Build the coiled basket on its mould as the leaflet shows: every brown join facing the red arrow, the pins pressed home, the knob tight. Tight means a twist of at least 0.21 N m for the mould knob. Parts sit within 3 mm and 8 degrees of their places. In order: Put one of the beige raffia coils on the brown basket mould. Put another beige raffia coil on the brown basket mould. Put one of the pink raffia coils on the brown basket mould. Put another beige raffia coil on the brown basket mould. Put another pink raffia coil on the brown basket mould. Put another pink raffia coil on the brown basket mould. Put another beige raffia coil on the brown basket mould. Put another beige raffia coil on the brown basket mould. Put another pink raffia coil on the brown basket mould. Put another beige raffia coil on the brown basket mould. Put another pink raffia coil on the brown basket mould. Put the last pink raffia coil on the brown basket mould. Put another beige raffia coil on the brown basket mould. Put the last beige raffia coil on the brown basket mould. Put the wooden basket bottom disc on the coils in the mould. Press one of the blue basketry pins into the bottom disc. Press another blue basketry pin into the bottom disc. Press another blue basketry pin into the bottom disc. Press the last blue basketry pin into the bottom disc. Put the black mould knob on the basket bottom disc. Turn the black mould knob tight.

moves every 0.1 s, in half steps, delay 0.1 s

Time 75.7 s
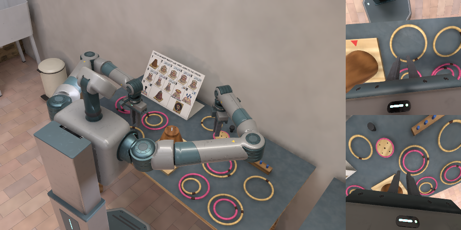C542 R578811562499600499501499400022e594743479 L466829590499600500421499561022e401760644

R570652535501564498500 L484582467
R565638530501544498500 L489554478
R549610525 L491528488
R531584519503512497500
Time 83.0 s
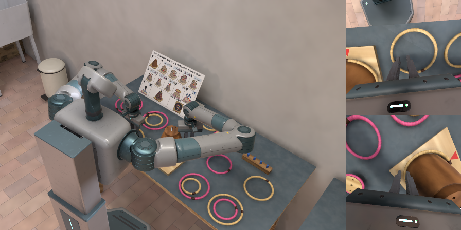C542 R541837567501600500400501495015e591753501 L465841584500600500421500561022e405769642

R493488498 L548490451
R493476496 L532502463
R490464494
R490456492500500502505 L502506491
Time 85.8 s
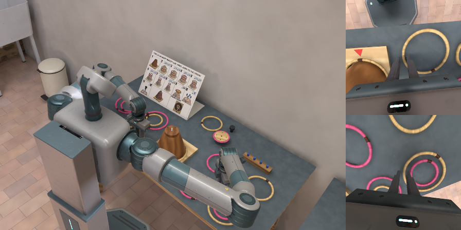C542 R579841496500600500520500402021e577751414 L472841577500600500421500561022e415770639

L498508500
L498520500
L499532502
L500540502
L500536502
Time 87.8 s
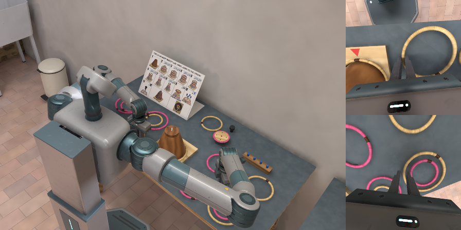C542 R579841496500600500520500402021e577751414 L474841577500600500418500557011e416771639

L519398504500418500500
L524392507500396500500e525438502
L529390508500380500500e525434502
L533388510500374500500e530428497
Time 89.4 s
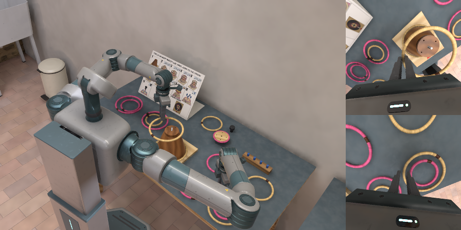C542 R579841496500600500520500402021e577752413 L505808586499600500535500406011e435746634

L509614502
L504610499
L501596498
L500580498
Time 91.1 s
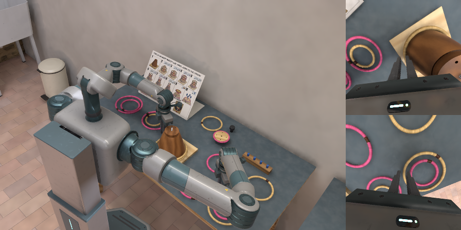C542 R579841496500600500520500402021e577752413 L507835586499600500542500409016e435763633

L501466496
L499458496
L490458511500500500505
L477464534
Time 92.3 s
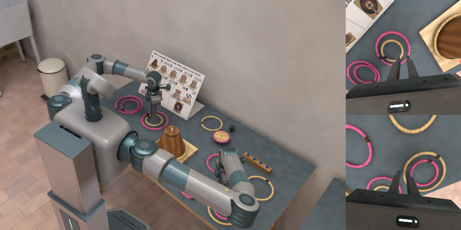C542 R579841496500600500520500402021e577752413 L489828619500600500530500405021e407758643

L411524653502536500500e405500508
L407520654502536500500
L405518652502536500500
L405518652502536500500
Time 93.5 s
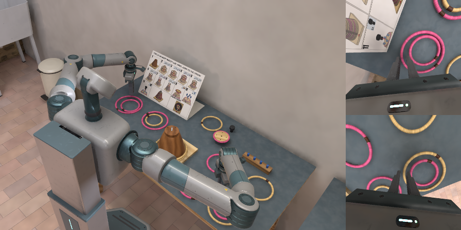C542 R579841496500600500520500402021e577752413 L451840685500600499488499401021e377762644

hold
hold
hold
L500508500
L500518500
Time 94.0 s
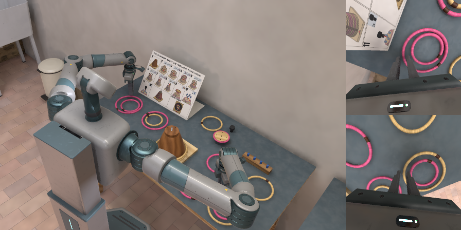C542 R579841496500600500520500402021e577752413 L451841686500600500488500401021e377762644

L500530500
L500538500
L498536500
L498528500
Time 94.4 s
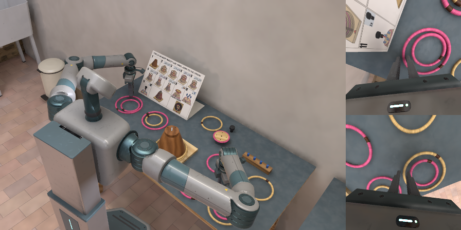C542 R579841496500600500520500402021e577752413 L451845686500600500488500401021e378764644

L498516500
L500508498500500500479
hold
hold
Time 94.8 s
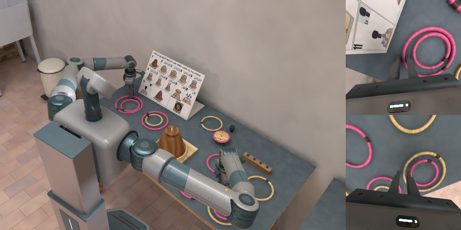C542 R579841496500600500520500402021e577752413 L451849686500600500488500401012e379766644

hold
L500500498
hold
L500498498
L500488498
L499474496
L505448488
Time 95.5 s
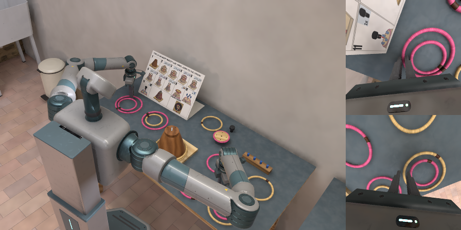C542 R579841496500600500520500402021e577752413 L451849686500600500488500401011e379766644

L513424476e499458504
L528404452500498500500
L542392428
L557388402500496500500
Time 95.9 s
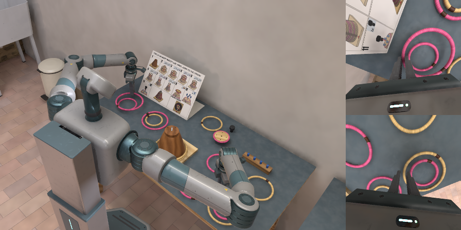C542 R579840496500600500520500402021e577752413 L454836682500600500488500401011e378758645

L565388386498494500500
L576394373498494500500
L583402367498494500500
L590412363498494500500
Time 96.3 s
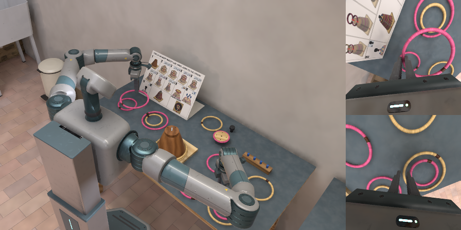C542 R579841496500600499520500402021e577752413 L466819664500600501491501400011e383750645

L590420363498494500500
L590426359498494500500e595456494
L589430355500494500500
L589436357500494500500
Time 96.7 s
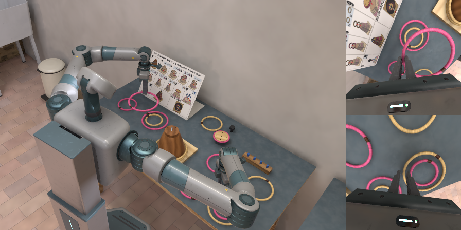C542 R579841496500600499520500402021e577752413 L479808645500600501494501400011e394745645

L592444361498494500500
L592452361498494500500
L589462355498494500500
L586482352500494500500
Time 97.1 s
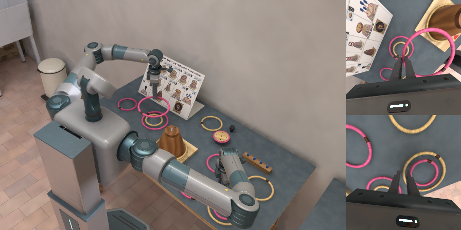C542 R579841496500600499520500402021e577752413 L494798622500600501498501400011e412739642

L584510352500494498500
L573558369500492498500
L561602393e593554461
L545636423498494499500e567574471
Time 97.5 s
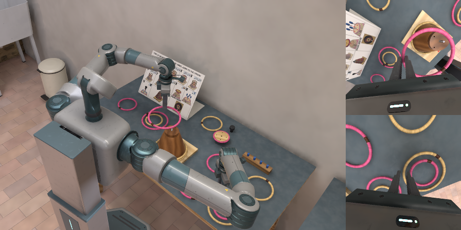C542 R579841495500600500520500402021e577752413 L508799599499600501502501400011e432737635

Re502500501 L531650449e548588478
L518638471500496498500
L506616484
L500582492
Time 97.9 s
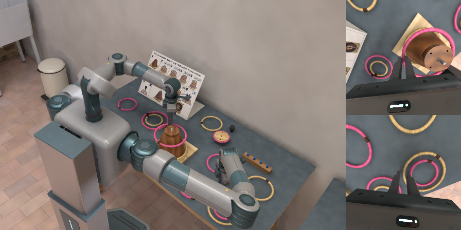C542 R579841496500600500520500402021e577752413 L515821589499600500505500400011e441750631

L499554496
L498528499
hold
hold
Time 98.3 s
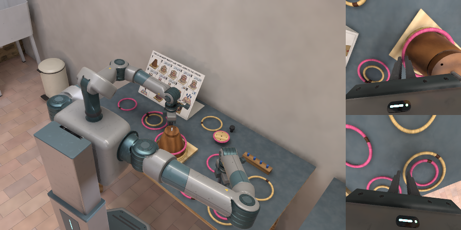C542 R579841496500600500520500402021e577752413 L516833588500600500505500400011e442757630

hold
hold
R498504499 L498498499500500500514
R500510498 L498498499500500500505
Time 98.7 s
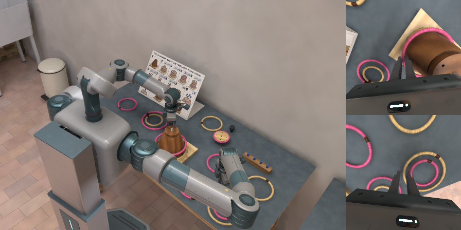C542 R579841496500600500520500402021e577752413 L515833589500600501505501400024e442757630

R501520498
R503528495 L499496494
R499530496 L499486496
R498528499 L499474496
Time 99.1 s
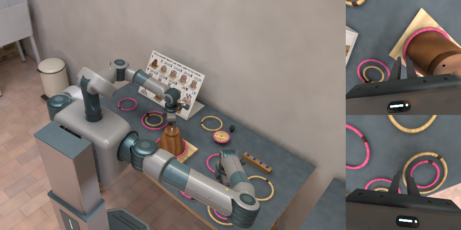C542 R580844495500600499520500402021e578752414 L515833588499600501505501400016e442757630

R496520501 L499462494
R496512501 L498458499500500498505
R496506501 L497460511
R496502501502500500479 L496466528498502500500
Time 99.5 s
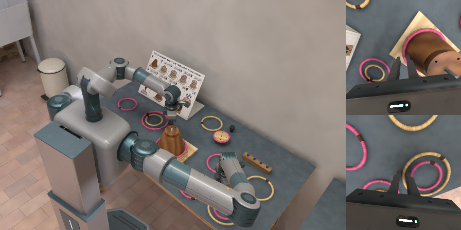C542 R579848495500600499520500402021e578753415 L516828587500600501505501400021e442754630

L492480553500510500500
R498500499 L491494574500524500500
R498500499500500500500 L489508591500550500500
R498498499 L489516599500576500500
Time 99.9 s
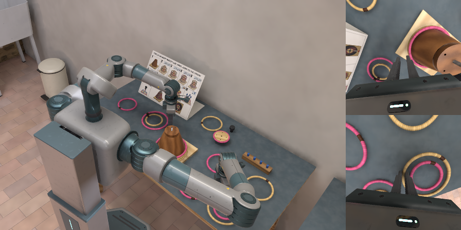C542 R579848495500600500520500402011e578753415 L515825596500600500497500400021e439752632

R496490499 L489524599500596500500
R496476501 L490528597500610500500
R495452505500502500500 L490530597500616500500
R490428511500508500500 L489530599500618500500
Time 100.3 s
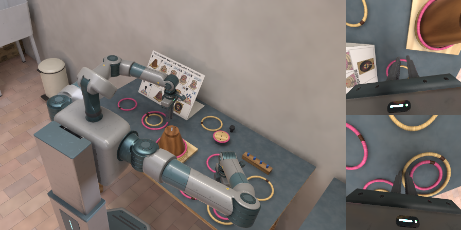C542 R579846495500600500520500402011e578753414 L514829612500600500447500415021e433754635

R479406526500526500500 L488534595501606498500
R465390543500548500500 L487538592501590498500
R453384561498574500500 L486538579502562500500
R443384571498594500500 L488536569502538500500
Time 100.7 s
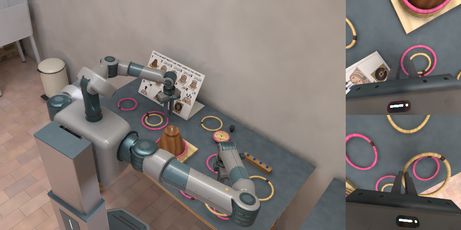C542 R575829501500600500498500400011e579751417 L512836629500600500408500460021e428758637

R441392578498606500500 L491530549
R438398585500612500500e551474609 L493524530e500512500
R437406589500614500500e550466624 L495516514
R436410592500612500500e546458631
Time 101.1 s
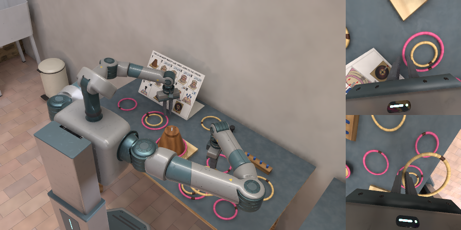C542 R566813515500600500441500419011e587748433 L511840635500600500405500468021e427760638

R434414594500612500500e540454639
R431420599500612500500e533448644
R428426604500614502500e522444651
R424436613500616502500e512442662
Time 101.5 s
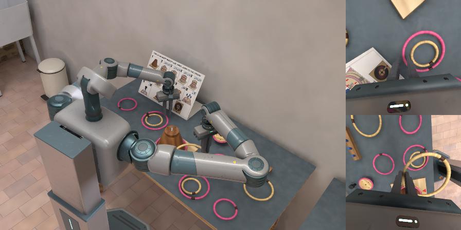C542 R555800530500600500405500469011e593740456 L511841636500600500405500468021e427760638

R421456618502612500500e504450664
R421492616502596500500e496468661
R424536605502572500500e492494646
R440586582502546500500e492526619
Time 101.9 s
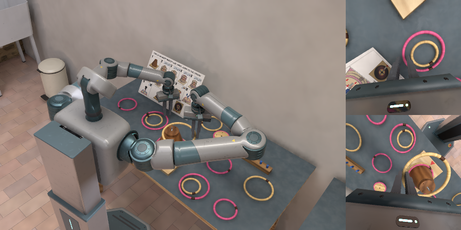C542 R543797549500600500403500523012e593733481 L511841636500600500405500468021e427760638

R454620558e494550588
R474634537502510501500
R486630520
R496612509
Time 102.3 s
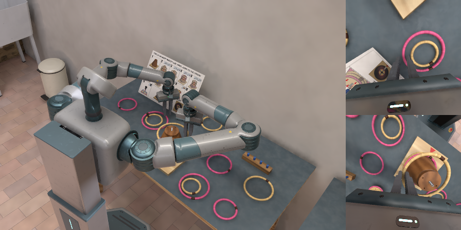C542 R538816557500600499406500533011e592742493 L511841636500600500405500468021e427760638

R500588502
R500560500
R498536499
hold
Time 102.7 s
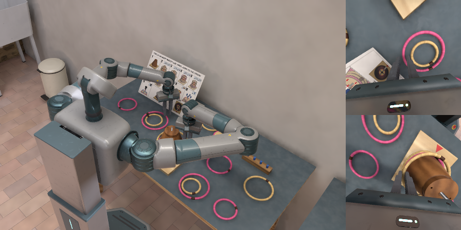C542 R538828558500600500406500533011e593748494 L511841635500600500405500468021e427760638

hold
hold
hold
R498498499500500500515 L498508499
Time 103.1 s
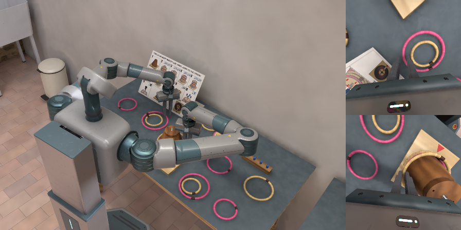C542 R538829558500600500406500533011e593750494 L511841636500600500405500468021e427760638

R498498499500500500505 L498518499
L497530497
R490498502500500500500 L498538499
R492486502 L498536499
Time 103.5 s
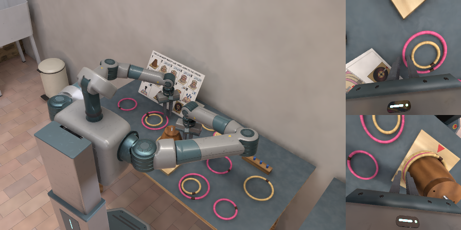C542 R538829558500600500406500533016e593750494 L511844635500600500405500468021e427761637

R494476499 L500528498
R492462500
R495458497500500500505 L498506499500500500479
R506462482e503476479 L496502499
